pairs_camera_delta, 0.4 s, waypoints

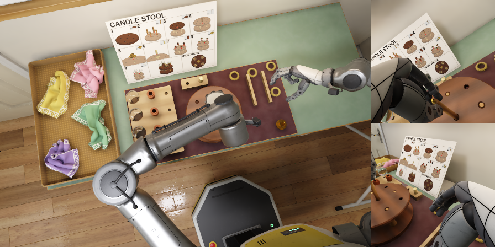R 363 -126 933, -46 49 74, -61 -78 14, 69, tips 12 9 134, 25 94 135, 7 93 135, -11 44 71. L 114 -59 900, 0 14 99, 30 94 -13, 2, tips 17 -40 134, 26 -61 135, 6 -54 135, -11 -46 63. Base. Camera 1087, 0 -18 -98

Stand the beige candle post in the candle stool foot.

R: grip=+1 thumb thumb_x=+0 thumb_y=+0 thumb_z=+0 index index_x=+0 index_y=+0 index_z=+0 middle middle_x=+0 middle_y=-1 middle_z=+0 ring ring_x=+0 ring_y=+0 ring_z=+0 | L: position x=+0 y=+5 z=+29 grip=-2 thumb thumb_x=-1 thumb_y=-6 thumb_z=-2 index index_x=-1 index_y=+6 index_z=-2 middle middle_x=+0 middle_y=+0 middle_z=+0 ring ring_x=+0 ring_y=+0 ring_z=+0 | base forward=+0 left=+0 turn_left=+0.0
